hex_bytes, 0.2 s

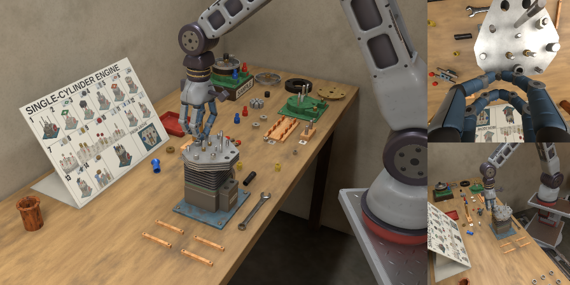R -42 576 1005, -3 100 -5, -58 -6 -81, 6, tips 18 -11 143, 18 11 144, -18 4 142, -18 -4 142. Base. Camera 761, 0 52 86, 100 0 0

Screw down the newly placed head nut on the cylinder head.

80F7A780286C7C7D30FFF8008008008007ED7E48007F67EC80080A7F2800800800
